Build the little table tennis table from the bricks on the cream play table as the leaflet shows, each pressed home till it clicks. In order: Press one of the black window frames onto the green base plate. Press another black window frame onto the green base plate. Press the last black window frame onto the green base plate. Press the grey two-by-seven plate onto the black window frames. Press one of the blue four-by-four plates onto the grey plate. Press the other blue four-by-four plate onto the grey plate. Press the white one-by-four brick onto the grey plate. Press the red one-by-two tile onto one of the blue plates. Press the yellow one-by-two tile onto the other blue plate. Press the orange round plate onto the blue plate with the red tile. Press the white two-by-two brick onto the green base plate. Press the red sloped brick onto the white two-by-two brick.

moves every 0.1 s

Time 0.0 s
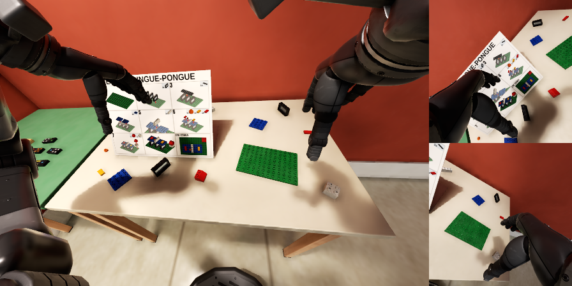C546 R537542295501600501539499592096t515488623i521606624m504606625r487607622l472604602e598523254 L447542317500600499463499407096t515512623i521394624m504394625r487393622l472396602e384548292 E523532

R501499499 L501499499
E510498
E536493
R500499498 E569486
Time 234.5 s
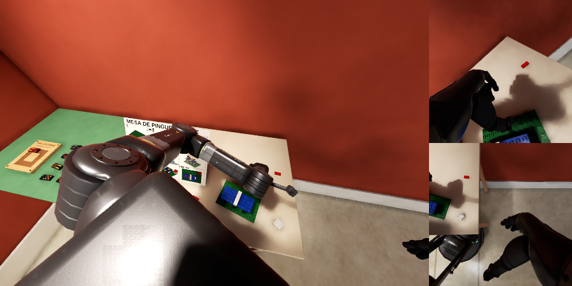C552 R618604242442578476548557567096t515488623i521606624m504606625r487607622l472604602e619556161 L551653314508600497463500407035t516492621i517427608m506457574r490460566l479460559e470601334 E540552

L523508515502498501500t501489484i501506500
L523507515502497501500t500491489i500505500
L522507515502497502500t501491495
L522506515501497502500t501490499
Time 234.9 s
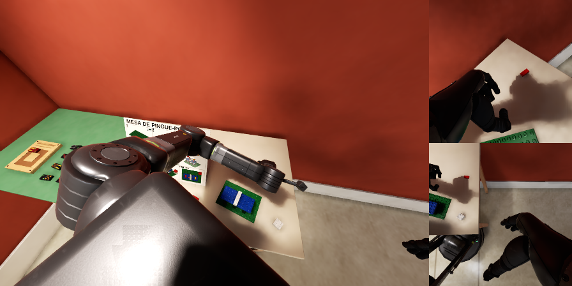C552 R618604242442578476548557567096t515488623i521606624m504606625r487607622l472604602e619556161 L559656320506600499466501406021t516481607i517433608m506457574r490460566l479460559e478602332 E540552

L523507515501498502500t500499499i500503499e522497496
L524507515501498501500t500496498i501508497m500500498r500500498l500500498e523496495
L524507515502497501500t500498500i500499500m499500500r499500500l500501500e524497493
L523507515502497501500t501497500i500497501m500500501r500500501e524498491
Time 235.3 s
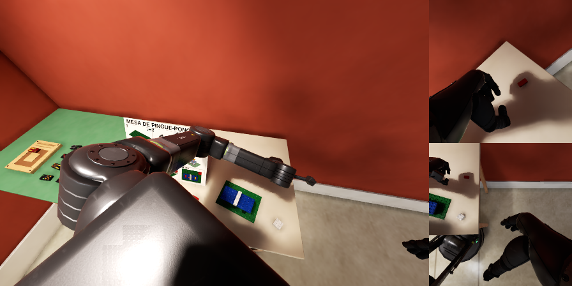C552 R618604242442578476548557567096t515488623i521606624m504606625r487607622l472604602e619556161 L571659326503600501470502405013t517474606i518436607m506457574r490460565l479461559e487600330 E540552

L522507514502497501500t500498500i499496501m500500501r500500501
L521509514501498501500
L519513512501498501500t500499500
L515518511
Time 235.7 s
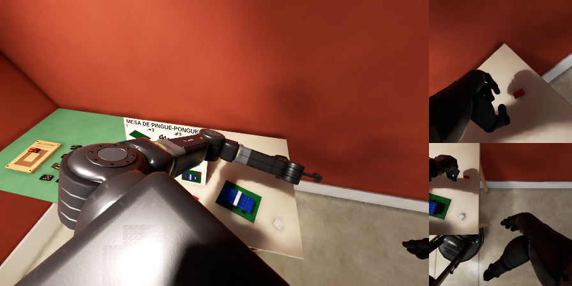C552 R618604242442578476548557567096t515488623i521606624m504606625r487607622l472604602e618556161 L579664332501600503473503404012t517473606i517434608m506457574r490460566l479461559e495600325 E540552

L512520509
L510521507
L510519506
L508516504
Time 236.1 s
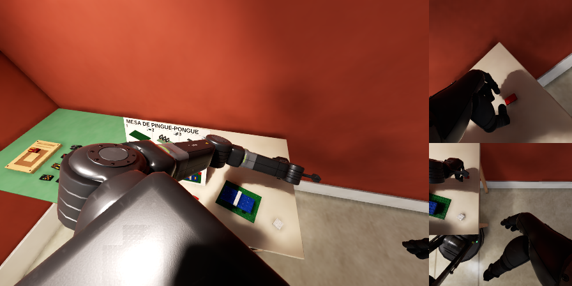C552 R618604242442578476548557567096t515488623i521606624m504606625r487607622l472604602e618556161 L584673335501600503473503404012t517473606i517434608m506457574r490460566l479461559e501602320 E540552

L505511503
L502505501
L500501501
R498498500
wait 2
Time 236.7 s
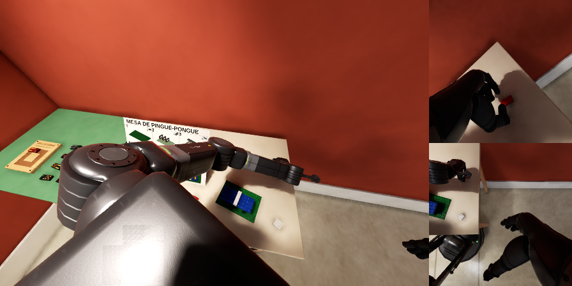C552 R618604242442578476548557567096t515488623i521606624m504606625r487607622l472604602e618556161 L585675335501600503473503404012t517473606i517434608m506457574r490460566l479461559e503602318 E540552

hold
hold
hold
L498499499
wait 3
L499500500t500499500i500501500
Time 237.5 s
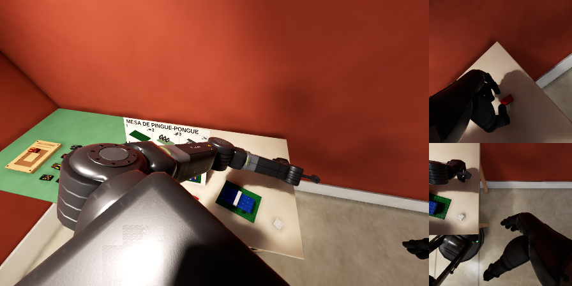C552 R618604242442578476548557567096t515488623i521606624m504606625r487607622l472604602e618556161 L585675335501600503473503404012t517473606i517434608m506457574r490460566l479461559e503602318 E540552

L499502500t501495498i501505498m500500498r500500498l500499499
L499504500t500499500i500501500m500499500r500499500l500499500
L499506501t501495499i501505499m500500499r500500498l500500499
L499507501t500501501i500500501m500500501r500500501l500500501
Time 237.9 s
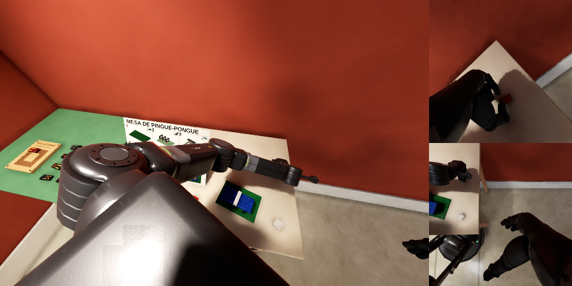C552 R618604242442578476548557567096t515488623i521606624m504606625r487607622l472604602e618556161 L585678335501600503473503404006t518469605i518438607m506457573r490460565l478461559e503603317 E540552

L500507501i500499501m500500501
L499505501
L499504501
hold
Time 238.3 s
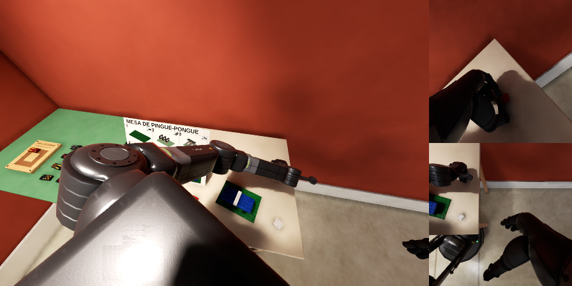C552 R618604242442578476548557567096t515488623i521606624m504606625r487607622l472604602e618556161 L585680336501600503473503404009t517470606i518436608m506456574r490460566l478461560e504603315 E540552

Ll501500500
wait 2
L498499500500499499500
Le501498502
hold
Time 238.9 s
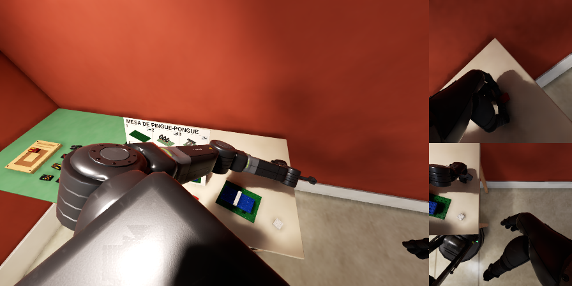C552 R618604242442578476548557567096t515488623i521606624m504606625r487607622l472604602e618556161 L585680336502600503474503403009t517471606i518436608m506456574r490460566l479461560e504603315 E540552

L499499500
hold
L499500500
L499501500
hold
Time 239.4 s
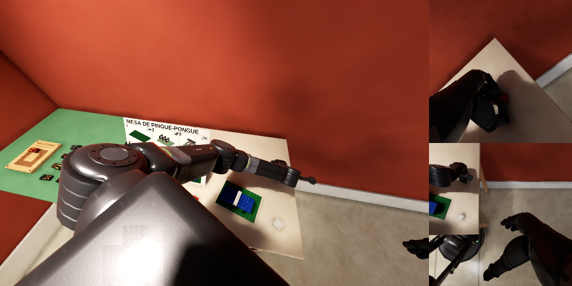C552 R618604242442578476548557567096t515488623i521606624m504606625r487607622l472604602e618556161 L585681336502600503474503403009t517471606i518436608m506456574r490460566l479461560e504603315 E540552

L499500499
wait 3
Lt500495500i500505500
hold
Li500505500
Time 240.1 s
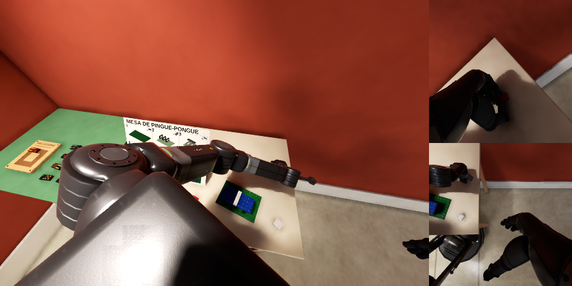C552 R618604242442578476548557567096t515488623i521606624m504606625r487607622l472604602e618556161 L585681336502600503474503403006t517468606i518438608m506456574r490460566l479461560e504603315 E540552

Li501505500
Lt500501499i500502499
Lt501498498i501504497m500500498r500500498l500500498
Lt501494497i501506496m500500497r500500497
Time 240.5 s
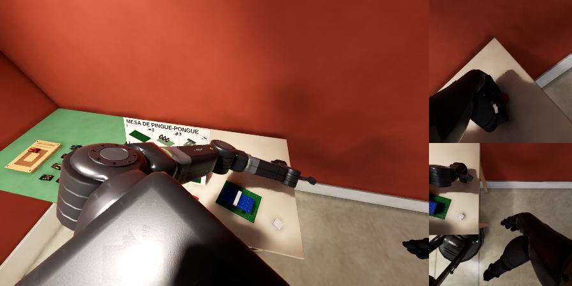C552 R618604242442578476548557567096t515488623i521606624m504606625r487607622l472604602e618556161 L585681336502600503474503403004t517468606i518441608m506456574r490460566l479461560e504603315 E540552

Lt501493497m500500497r500500497l501500497
Lt500492497i501508497m500500497r500500497
Lm500500497r500500497l501500498
Lm500500497r500500497l500500498
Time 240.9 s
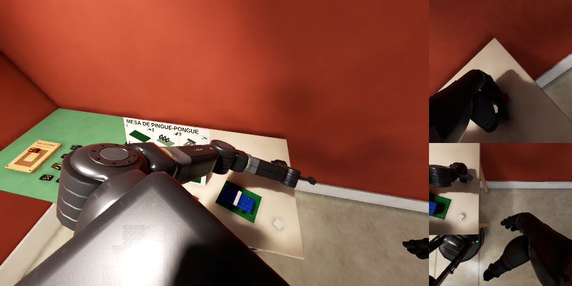C552 R618604242442578476548557567096t515488623i521606624m504606625r487607622l472604602e618556161 L585681336502600503474503403003t518467606i518441608m506456569r490460562l479461556e504603315 E540552

Lt501492496i502508496m500500497r500500497l500500498
hold
Lm500500497r500499497l500499498
L499499500
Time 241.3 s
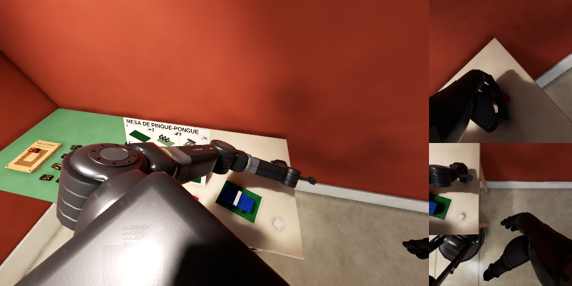C552 R618604242442578476548557567096t515488623i521606624m504606625r487607622l472604602e618556161 L585681336502600503474503403003t518467606i519441608m506456566r490460559l479460554e504603315 E540552

L499497500m500500497l500499498
L499495500
L499493500m500499498r500499499l500499499
L499492500
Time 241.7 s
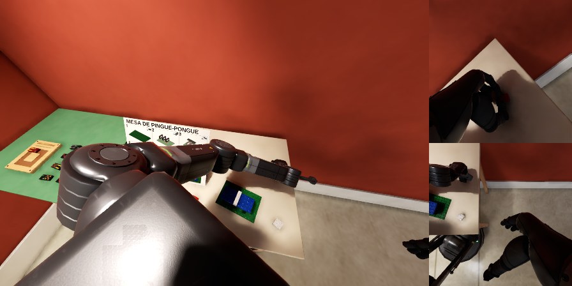C552 R618604242442578476548557567096t515488623i521606624m504606625r487607622l472604602e618556161 L585680336502600503474503403003t518467607i519441608m506456563r490459557l478459552e504603316 E540552

L499492500
L499492500r499499499
L499493500
L499493500
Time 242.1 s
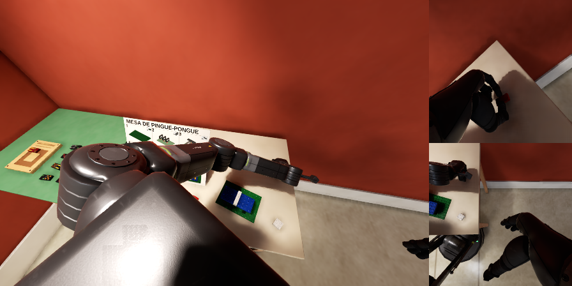C552 R618604242442578476548557567096t515488623i521606624m504606625r487607622l472604602e618556161 L585677336502600503474503403004t518467607i519441608m506455562r490458556l478458551e503602317 E540552

L499493500
L498494500
hold
L498497499
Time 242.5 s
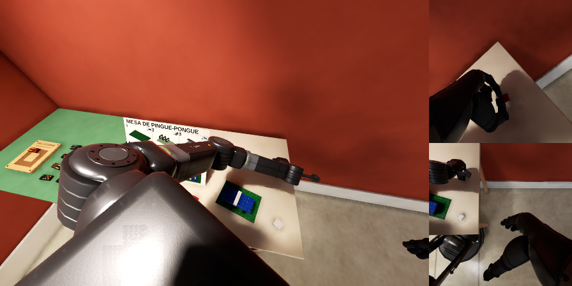C552 R618604242442578476548557567096t515488623i521606624m504606625r487607622l472604602e618556161 L585675336502600503474503403004t518467607i519441608m506455562r490458556l478458551e503602318 E540552

hold
hold
hold
L497495499500501500500
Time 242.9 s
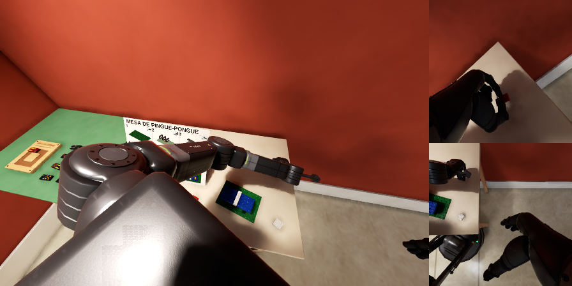C552 R618604242442578476548557567096t515488623i521606624m504606625r487607622l472604602e618556161 L585675335502600503474503403004t518467607i519441608m506455562r490458556l478458551e503602318 E540552

L494489498500503500500
L489482496500506500500
L485477494500508500500
L483473492500509500500e478491522
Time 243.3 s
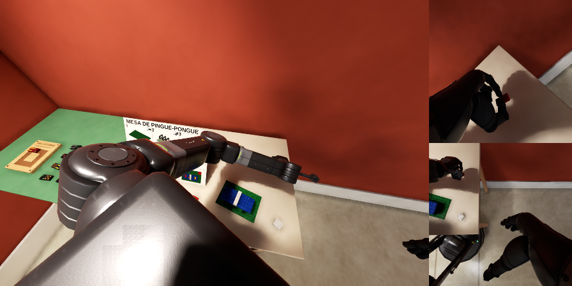C552 R618604242442578476548557567096t515488623i521606624m504606625r487607622l472604602e618556161 L581669334502600503467503406004t518467607i519441608m506455562r490458556l478458551e497601324 E540552

L482471491500510500500e479489522
L482473491500511500500e478489520
L481479492500513500500
L479485492500515500500
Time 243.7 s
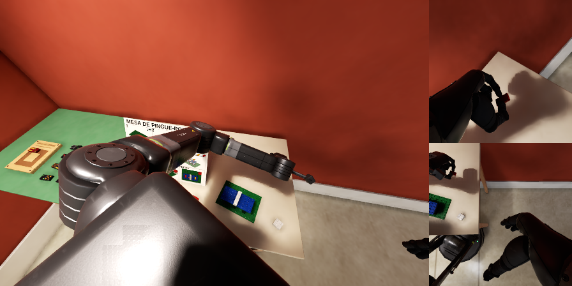C552 R618604242442578476548557567096t515488623i521606624m504606625r487607622l472604602e618556161 L574658330503600503451504413004t518467607i519441608m506455562r490458556l478458551e487597332 E540552

L477492492500517501500
L476496491500518501500
L476497492499518500500
L476498492499518500500
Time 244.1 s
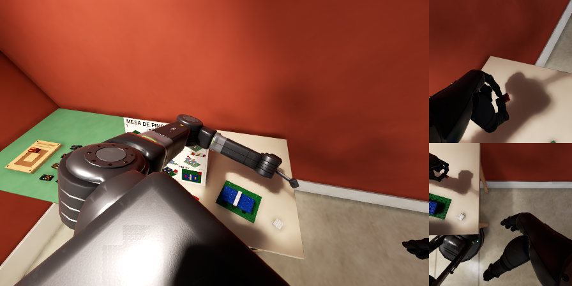C552 R618604242442578476548557567096t515488623i521606624m504606625r487607622l472604602e619556161 L566657328503600503433504426004t518467607i519441608m506455562r490458556l478458551e476595338 E540552

L476498491499518500500e472488512
L476497491500518500500e473487511
L476497492500518500500e473487510
L476497492500518500500e473487508
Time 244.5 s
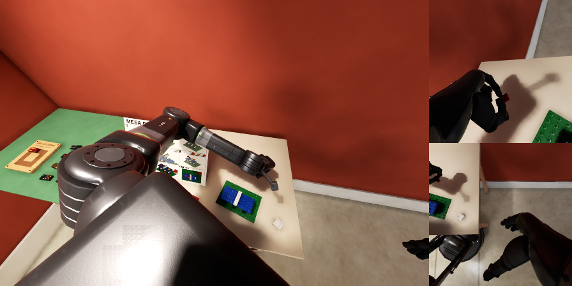C552 R618604242442578476548557567096t515488623i521606624m504606625r487607622l472604602e619556161 L555656324503600502415504448004t518467607i519441608m506455562r490458556l478458551e464590342 E540552

L476497492500518500500e474486507
L476497492499518500500
L476499492499518500500
L476498491500518500500
